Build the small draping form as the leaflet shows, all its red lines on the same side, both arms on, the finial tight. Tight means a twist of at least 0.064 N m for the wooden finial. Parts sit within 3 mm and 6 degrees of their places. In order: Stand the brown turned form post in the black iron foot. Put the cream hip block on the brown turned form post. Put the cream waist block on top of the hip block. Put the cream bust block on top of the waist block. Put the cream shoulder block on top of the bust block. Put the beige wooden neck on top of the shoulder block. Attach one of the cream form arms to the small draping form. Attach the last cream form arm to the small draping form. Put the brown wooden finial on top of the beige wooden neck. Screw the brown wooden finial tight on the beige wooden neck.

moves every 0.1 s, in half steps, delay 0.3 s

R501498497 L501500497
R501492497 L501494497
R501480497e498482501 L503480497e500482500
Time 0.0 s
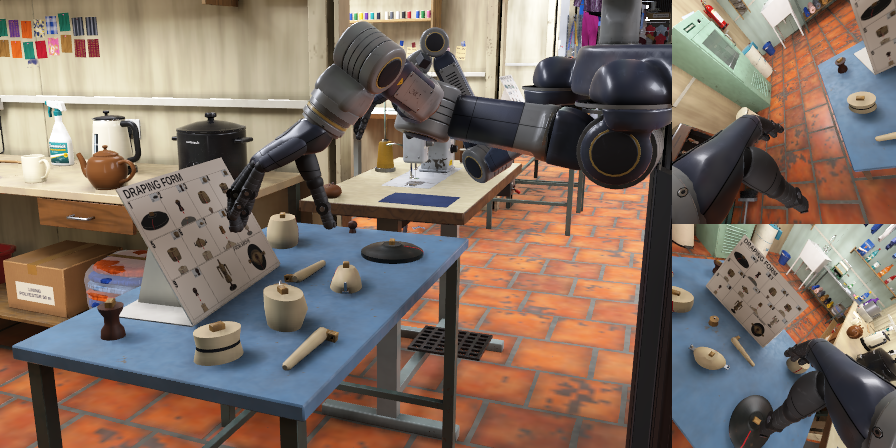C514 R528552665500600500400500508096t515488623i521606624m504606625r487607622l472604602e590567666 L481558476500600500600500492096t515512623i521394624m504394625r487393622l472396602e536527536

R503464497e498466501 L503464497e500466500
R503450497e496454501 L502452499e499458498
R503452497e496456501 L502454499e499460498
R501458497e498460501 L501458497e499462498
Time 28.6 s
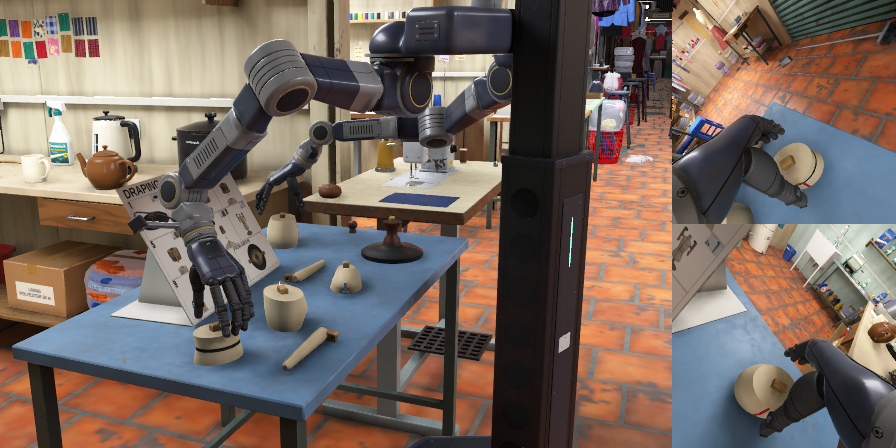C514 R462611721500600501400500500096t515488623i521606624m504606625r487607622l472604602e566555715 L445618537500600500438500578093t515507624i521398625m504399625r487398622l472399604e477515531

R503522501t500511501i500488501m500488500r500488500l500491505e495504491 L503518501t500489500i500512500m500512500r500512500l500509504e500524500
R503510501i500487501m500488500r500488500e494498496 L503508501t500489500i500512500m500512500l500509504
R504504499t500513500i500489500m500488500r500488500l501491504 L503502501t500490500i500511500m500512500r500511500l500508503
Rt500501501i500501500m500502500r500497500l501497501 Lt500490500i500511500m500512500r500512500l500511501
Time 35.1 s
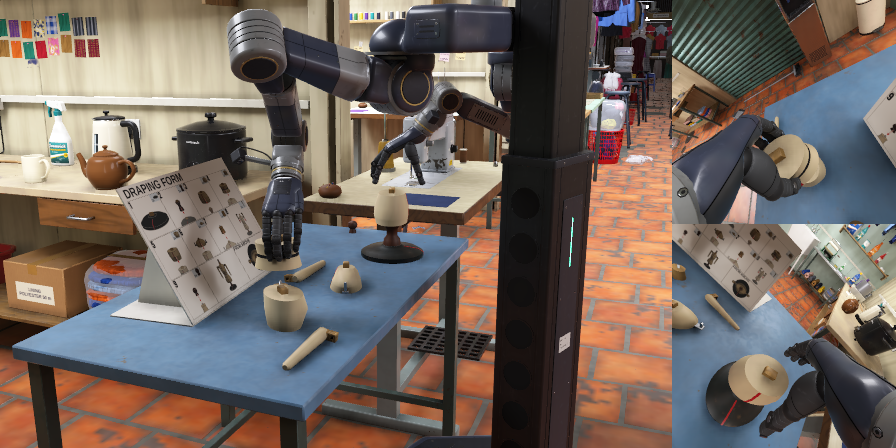C514 R543583696499600501402499519096t515488623i521606624m504606625r487606622l472605602e639563710 L472596584500600499516501599052t515488624i521421625m504421626r487425621l472426609e465502551

R587486570500504500500 L550484587500538500500e473498638
R583488565500504500500 L548486585500538500500e488492639
R568490553e525504447 L541484573502532499500e502482620
R551492540499502498500e475560458 L536488557501524497500e511480595
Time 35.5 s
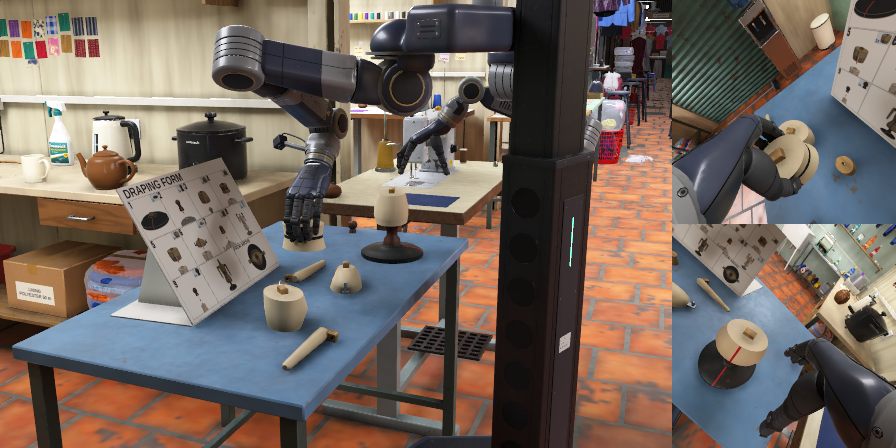C514 R562580710499600500403499522096t515488623i521606624m504606625r487606622l472605602e659558694 L484592603499600500544501590052t515488624i521421625m504421626r487425621l472426609e456506577

R545494533499504498500e449582469 L532490551499522498500e513488578
R542496530e460558482 L536490557500526500500e520496584
R537496530e475530496 L546486573502534499500e537480604
R526496521e485514501 L554482585502538499500e546480607
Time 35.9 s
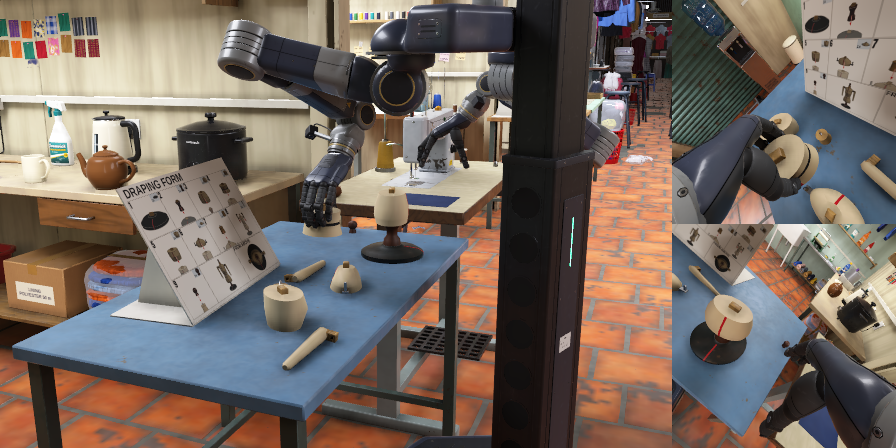C514 R574578721499600500403499524096t515488623i521606624m504606625r487606622l472605602e657567683 L492590617500600499562501579052t515488624i521421625m504421626r487425621l472426609e458503600

R513498508 L555480589500538500500
L553480590500538500500e551492584
L553482590502538499500e563474576
L553484588502538499500e564474565
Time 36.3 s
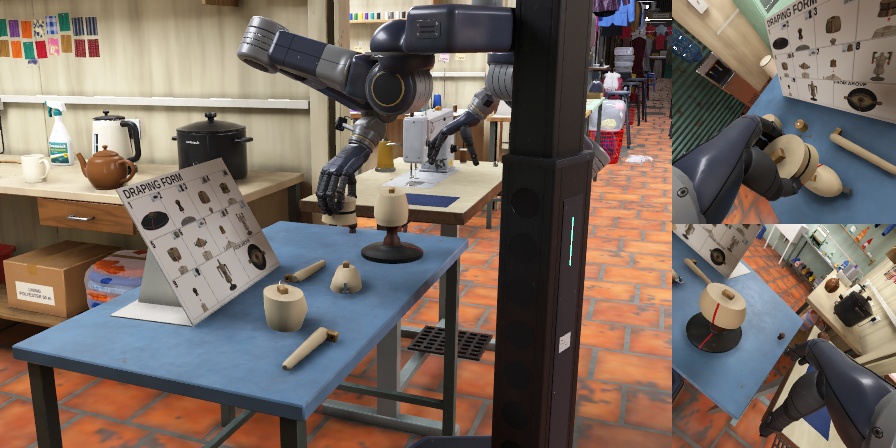C514 R580578726499600500403499525096t515488623i521606624m504606625r487606622l472605602e653572682 L503586636499600500581501559052t515488624i521421625m504421626r487425621l472426609e467500622

L552482586502538499500
L553482588502538499500
L551482590502538499500
L551482588500538500500
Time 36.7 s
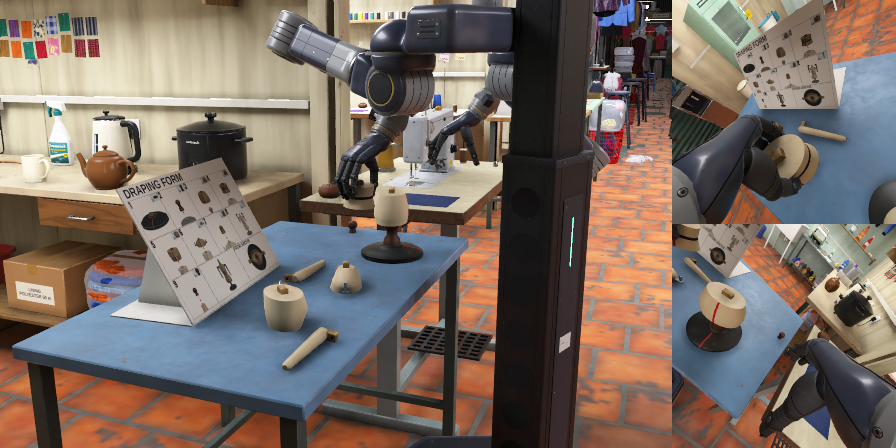C514 R580578725500600500403500525096t515488623i521606624m504606625r487606622l472605602e653571682 L515582656500600500594500534052t515488624i521421625m504421626r487425621l472426609e480497637

L550482587500538500500
L550484585502538499500
L548486579502536499500
L538494563502528499500
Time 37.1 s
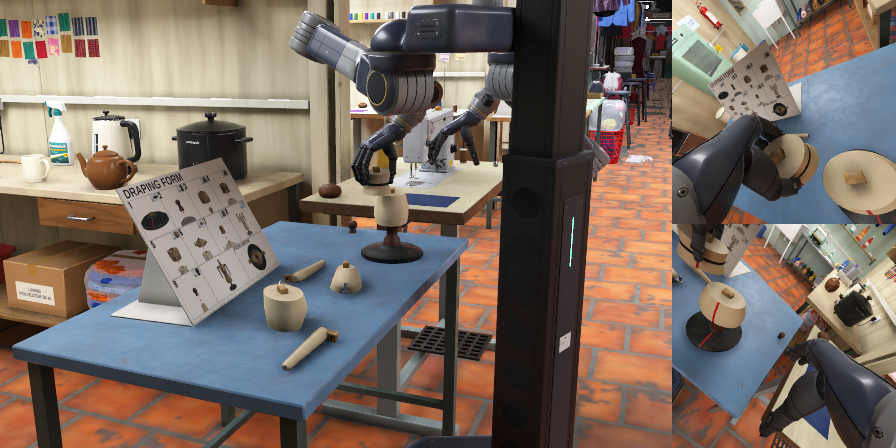C514 R580578725500600500403500525096t515488623i521606624m504606625r487606622l472605602e653571682 L526579676500600499600501505052t515488624i521421625m504421626r487425621l472426609e492497645

L527504544502520499500
L516508522502512499500
L506504506
hold
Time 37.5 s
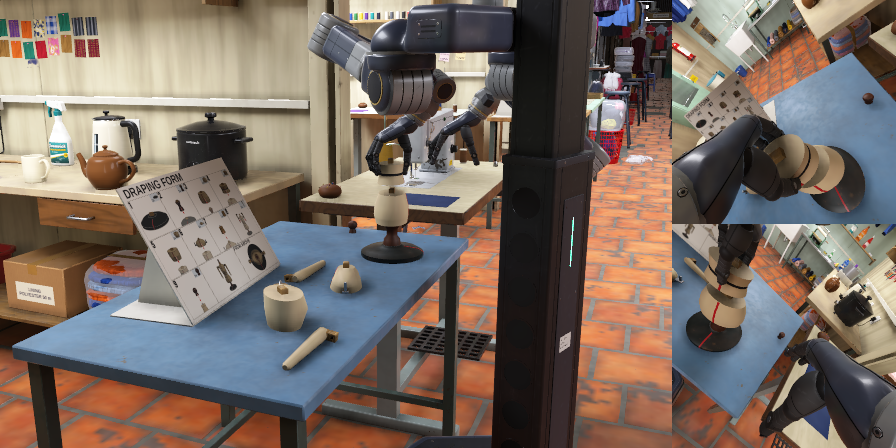C514 R580578725500600500403500525096t515488623i521606624m504606625r487606622l472605602e653571682 L535578690500600499599500484052t515488624i521421625m504421626r487425621l472426609e500498650

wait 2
Li500512498r500501500
R499498496 L499496496
R496498495 L498496494
hold
L501498496
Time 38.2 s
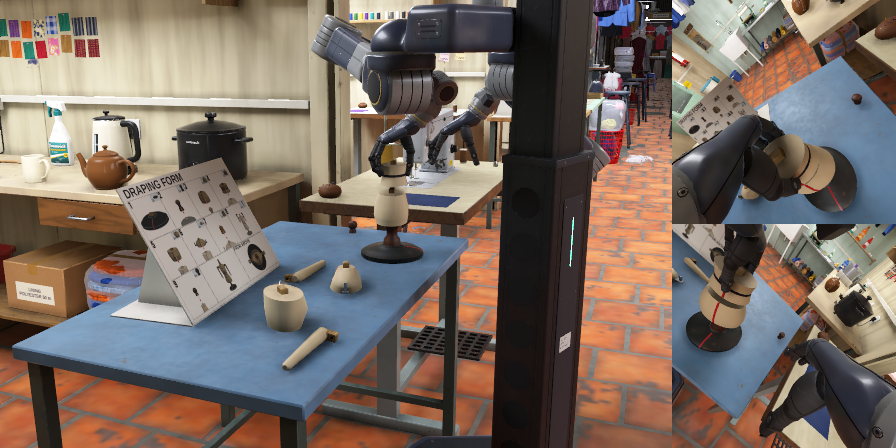C514 R580578725500600500403500525096t515488623i521606624m504606625r487606622l472605602e653571682 L536578692500600500598500482052t515488624i521421625m504421626r487425621l472426609e501498651

R501500497
hold
L498500494
L497500491503500501500
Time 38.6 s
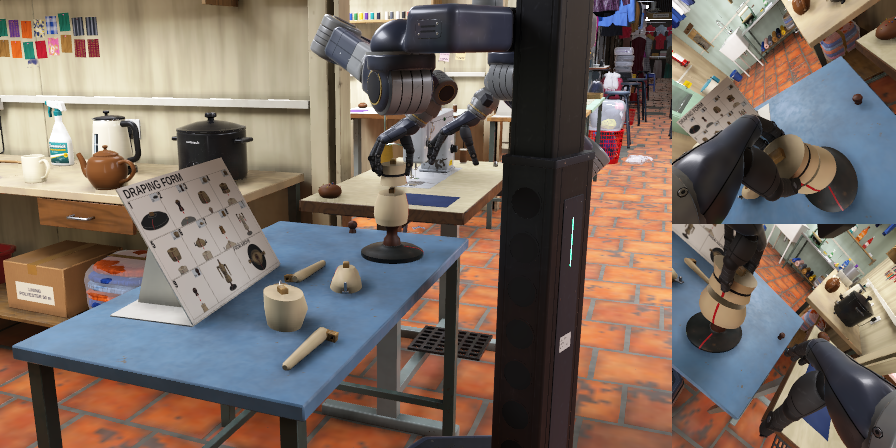C514 R580578725500600500403500525096t515488623i521606624m504606625r487606622l472605602e653571682 L536578691500600500598500482052t514488624i521422625m504421626r487425622l472426609e500498650

L494502489503502503500
L497506492
L499510496t501479497
L501510496
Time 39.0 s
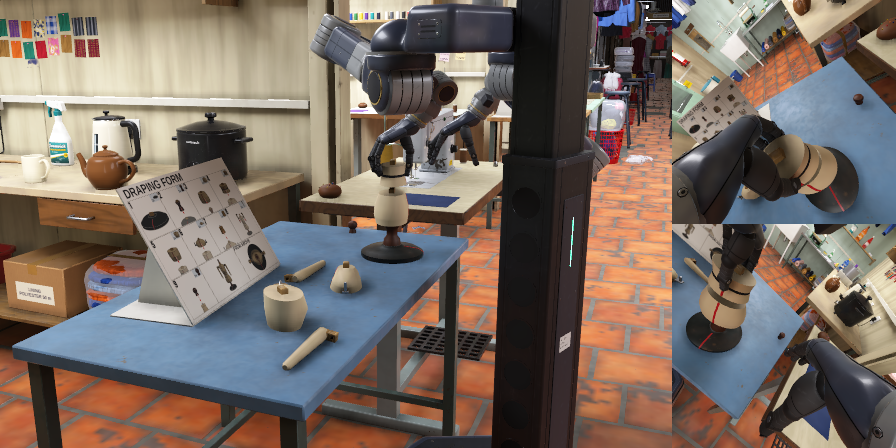C514 R580578725500600500403500525096t515488623i521606624m504606625r487606622l472605602e653572682 L535578690499600501598501481052t514488624i521422625m504421626r487425622l472426609e500498650

L501510496
L501510497
L499510498
L499512496
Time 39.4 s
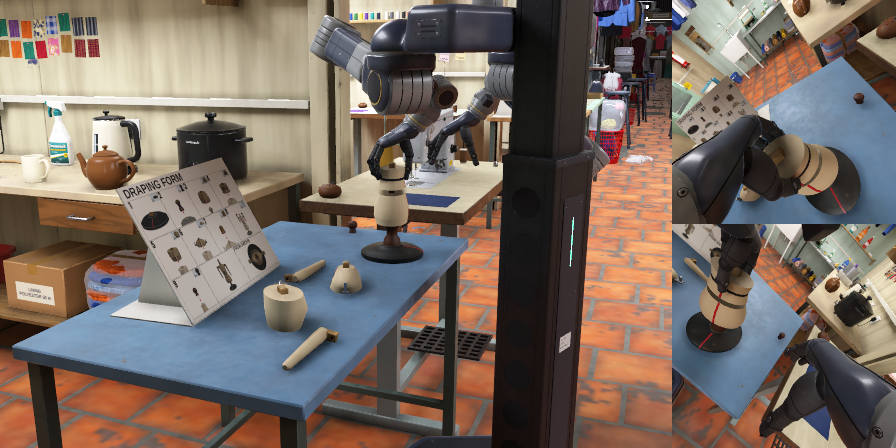C514 R580578725500600500403500525096t515488623i521606624m504606625r487606622l472605602e653572682 L535581690498600501598502481052t515488624i521421625m504421626r487425622l472426609e500499651

L499510496
L499508496
hold
hold
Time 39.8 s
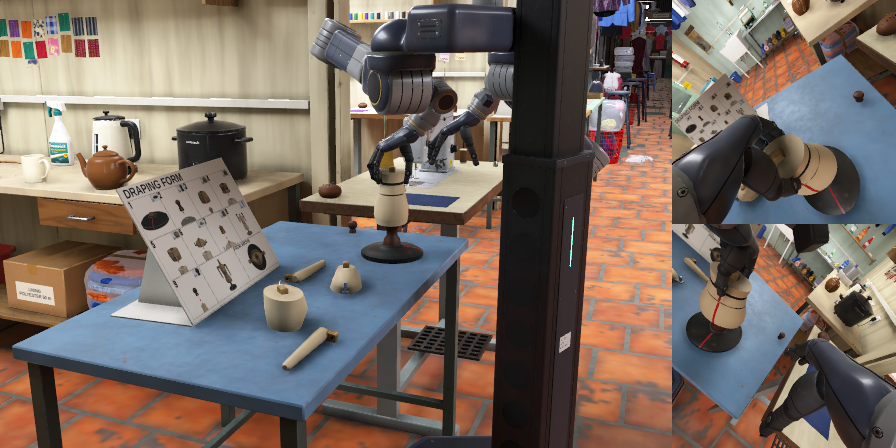C514 R580578725500600500403500525096t515488623i521606624m504606625r487606622l472605602e653572682 L535583690499600501598502481052t515488624i521421625m504421626r487425622l472426609e500501651

Lt501483498i499509499m500507498
L499502498500498500500t500494500i500503500m500503500r500501500
Lt500501500i500499500m500499500r500499500l500499500
Lt500502500i500498500m500498500r500498500l500498500
Lt500503500i500497500m500497500r500496500l500496500
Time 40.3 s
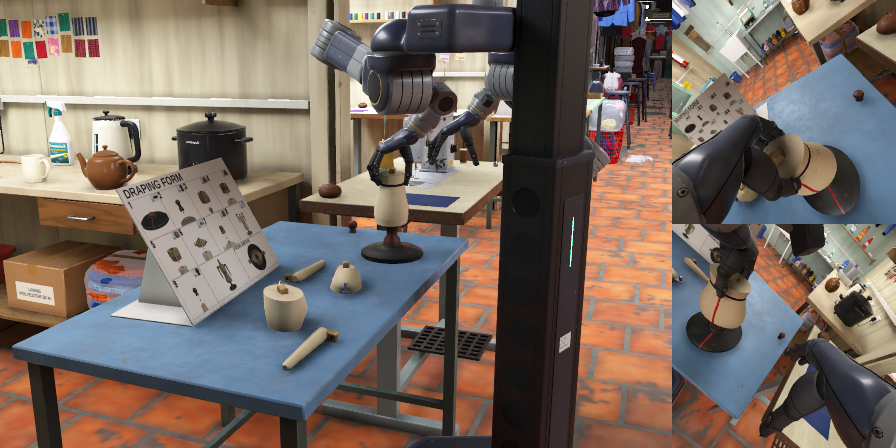C514 R580578725500600500403500525096t515488623i521606624m504606625r487606622l472605602e653572682 L535584690499600501598502481052t515489624i521421625m504421625r487425622l472426609e500501651

L501496496t500504500i500496500m500496500r500495500l500495500
L501472496t500509500i500489500m500489500r500484500l500483498
L499448496503498501500t500502500i500496500m500495500r500491500l500489500
L494440487502484499500t500508500i500490500m500490500r500487500l500487497
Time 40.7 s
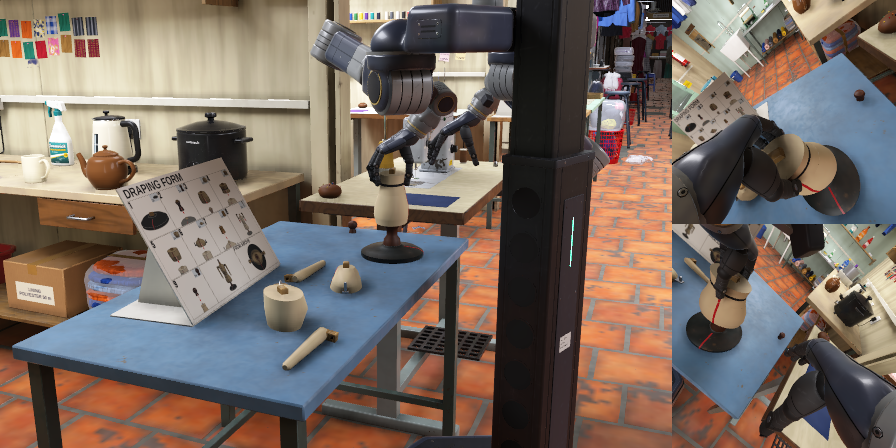C514 R580578725500600500403500525096t515488623i521606624m504606625r487606622l472605602e653572682 L535584690499600501598502482059t515492625i521418625m504418626r487421622l472422609e500501651

L487444475500468500500t500514499i500489500m500485500r500485500l500488495
L476462453500452500500t500515498i500484498m500483499l500488494
L467484433500442500500i500489498m500489499r501491500
L464500424500438500500r500495500l500495497
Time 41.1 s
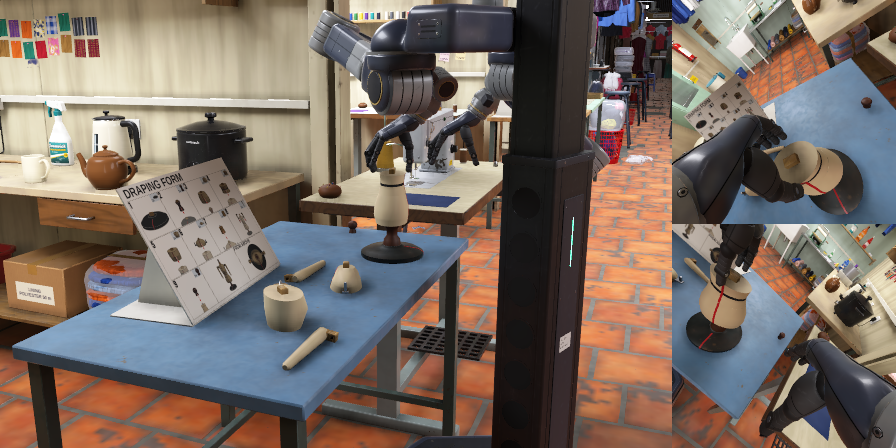C514 R580578725500600500403500525096t515488623i521606624m504606625r487606622l472605602e653572682 L533572687498600502600502494083t515503625i521405626m504404626r487404622l472405607e499495649

L463510422500438500500e470492479
L464518424497438499500e473484475
L464520425497438499500e465492472
L465520427500436500500
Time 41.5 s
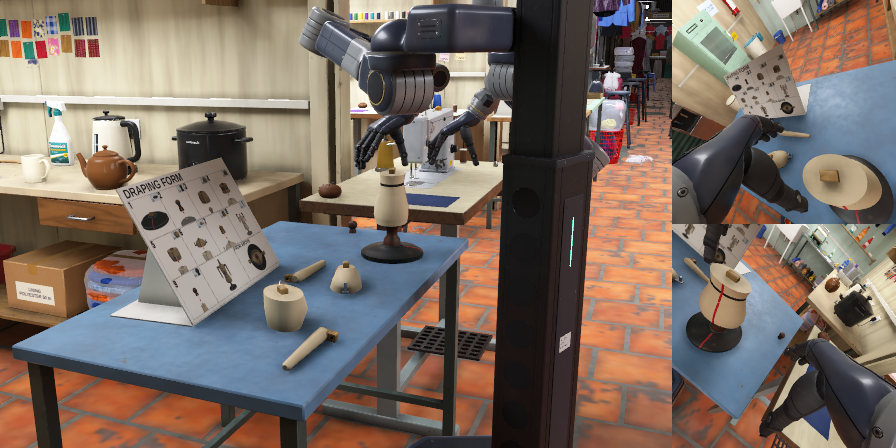C514 R580578725500600500403500525096t515488623i521606624m504606625r487606622l472605602e653572682 L526571672498600501592502538096t515512623i521394624m504394625r487394622l473398603e493493645

L463518428500436500500
L461520427499438498500
L461522427499438498500
L463524428498438501500e440516440
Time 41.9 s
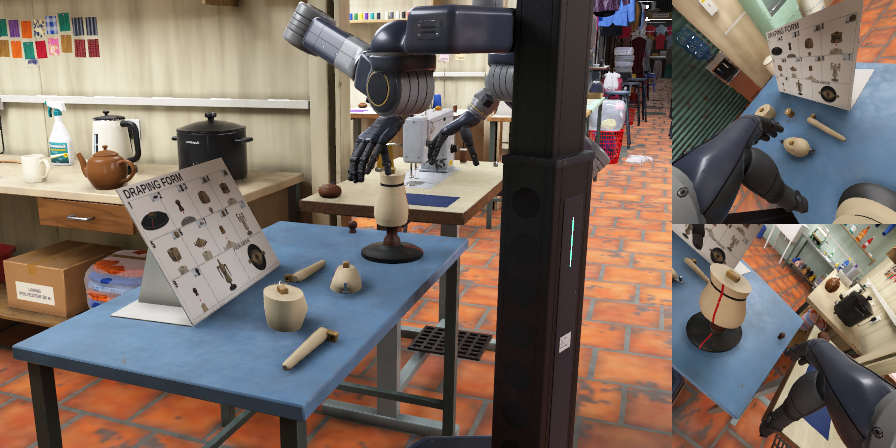C514 R580578725500600500403500525096t515488623i521606624m504606625r487606622l472605602e653572682 L518576657498600500565501576096t515512623i521394624m504394625r487393622l473398603e483493637

L464522430498438501500e441516431
L464520430499438498500
L466520429500438500500
L465518427500440500500
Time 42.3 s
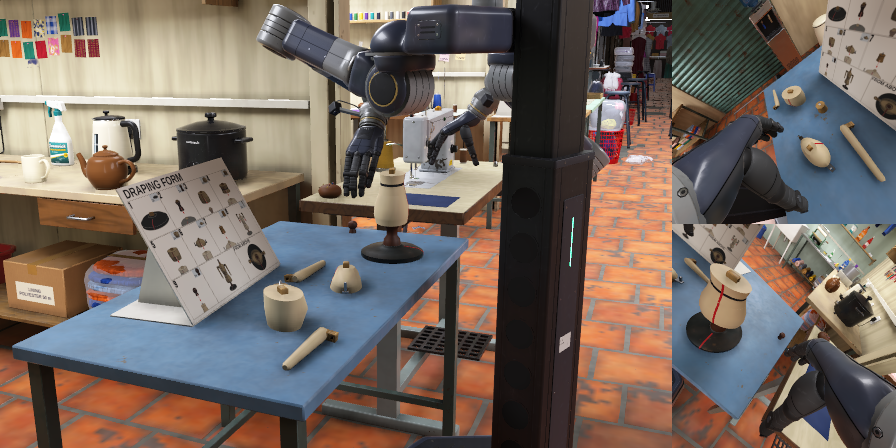C514 R580578725500600500403500525096t515488623i521606624m504606625r487606622l472605602e653572682 L509581641498600499522501597096t515512623i521394624m504394625r487393622l473397603e470495624

L465518427500440500500
L463520428500438500500e462524376
L463520428500438500500e464554356
L461520429502438499500e479562344
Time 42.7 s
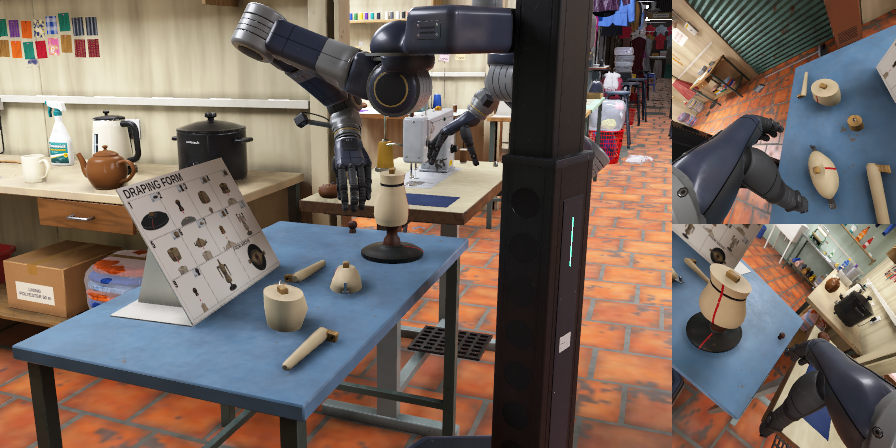C514 R580578725500600500403500525096t515488623i521606624m504606625r487606622l472605602e653572682 L501585626499600499476501597096t515512623i521394624m504394625r487393622l473397603e461494603

L461520429500438500500e503550347
L462520431500438500500e525528361
L464520432500440500500
L464518430500440500500
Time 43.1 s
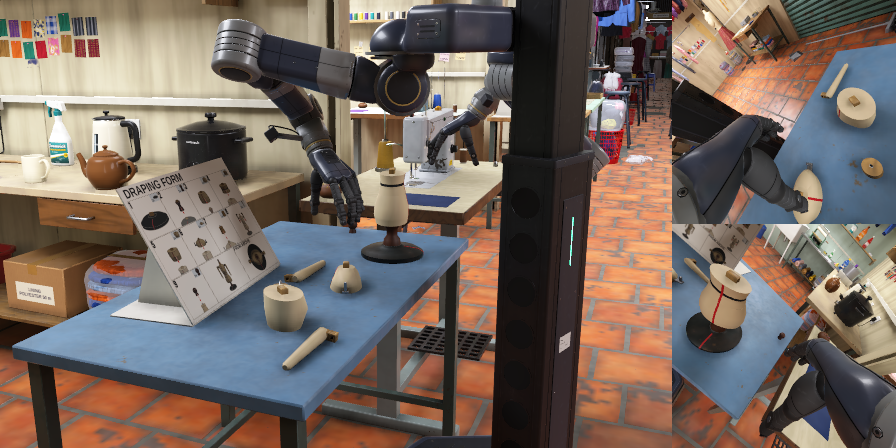C514 R580578725500600500403500525096t515488623i521606624m504606625r487606622l472605602e653572682 L493590611500600499434501575096t515512623i521394624m504394625r487393622l472397603e457506570

L461518429500438500500
L462520426499438503500
L465522427499438503500
L466522429500438500500
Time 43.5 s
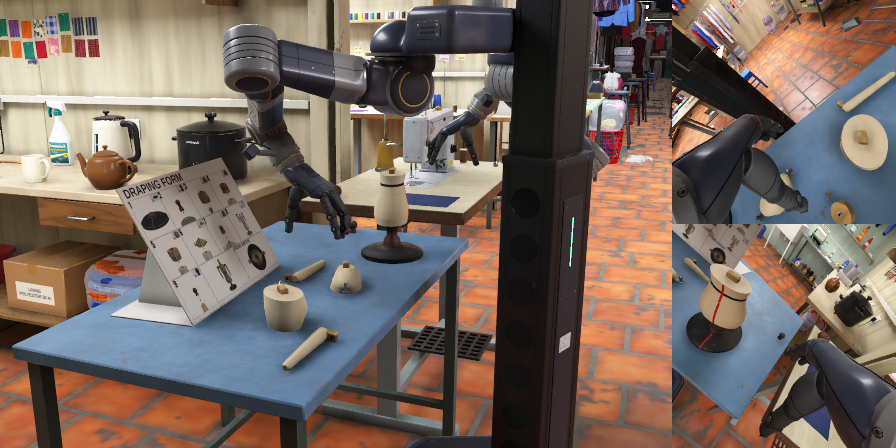C514 R580578725500600500403500525096t515488623i521606624m504606625r487606622l472605602e653572682 L485594595501600499407501537096t515512623i521394624m504394625r487393622l472397603e468506544

L467526433500440500500e557500445
L471536440501442502500
L478542448501448502500
L487540467500460500500
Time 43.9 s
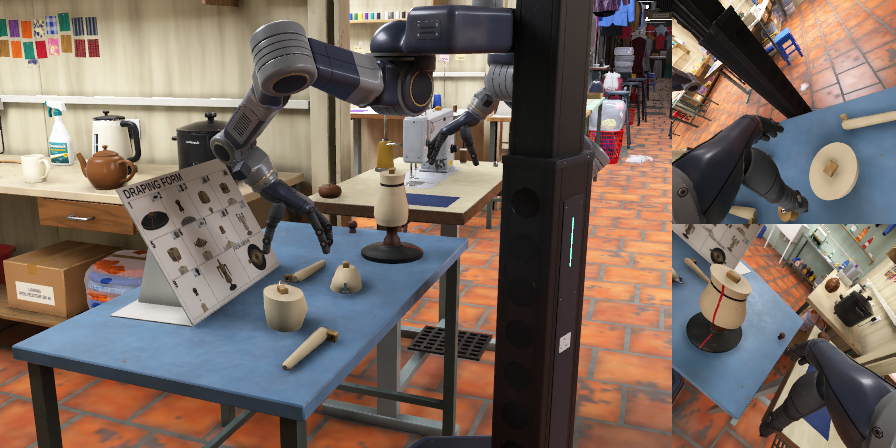C514 R580578725500600500403500525096t515488623i521606624m504606625r487606622l472605602e653572682 L477599580501600499400501490096t515512623i521394624m504394625r487393622l472397603e482506528

L492534484498474501500
L497520497498486501500
L502506499
L502500499501500502500
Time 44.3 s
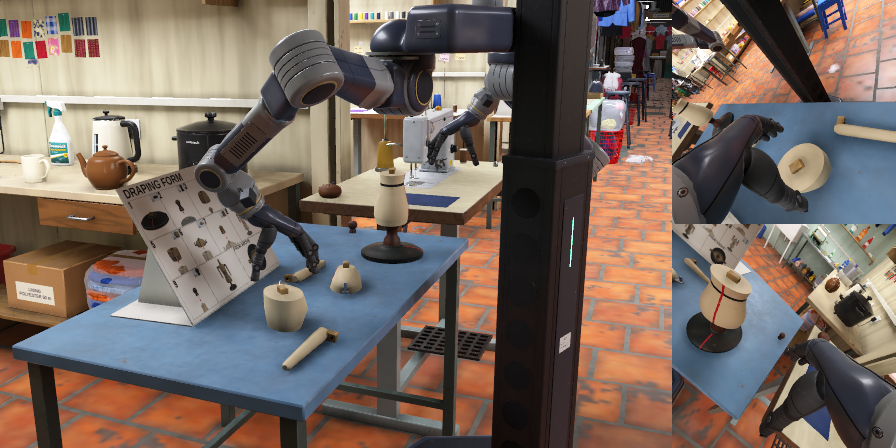C514 R580578725500600500403500525096t515488623i521606624m504606625r487606622l472605602e653572682 L473608572501600500408501460096t515512623i521394624m504394625r487393622l472397603e488511522

hold
hold
hold
hold
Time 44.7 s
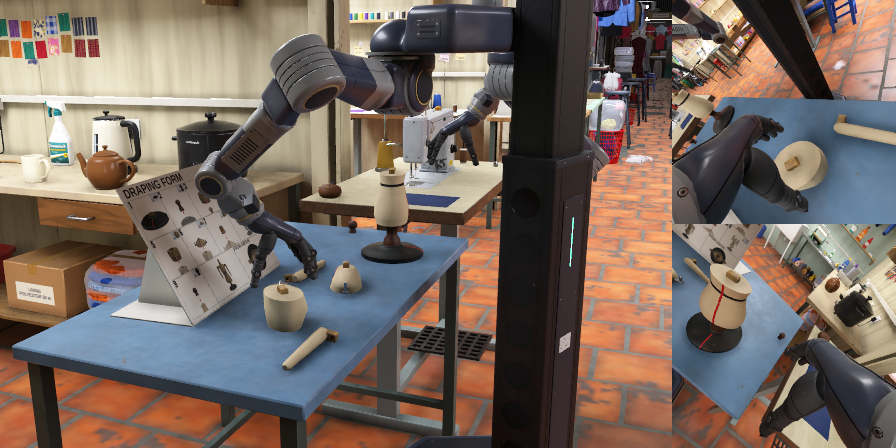C514 R580578725500600500403500525096t515488623i521606624m504606625r487606622l472605602e653572682 L473609572500600499409500458096t515512623i521394624m504394625r487393622l472397603e489512522

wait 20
L505516503
L508532504
L506538504
L503536501
L502532499
